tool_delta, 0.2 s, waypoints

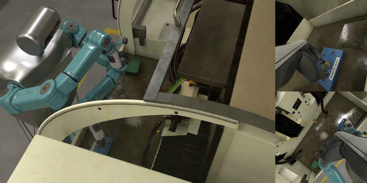R -46 1196 1109, 48 50 72, -6 84 -54, 0, tips 15 48 122, 23 49 125, 8 49 124. L -195 1618 913, -1 100 0, -61 0 80, 8, tips 18 -30 106, 18 -63 108, 7 -43 74. Base. Camera 1666, 0 79 61, 100 0 0

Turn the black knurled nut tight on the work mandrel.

R500500500500500500501t504526485i496479488m498490494 L500501500500499464499t500498500i500502500m500500501
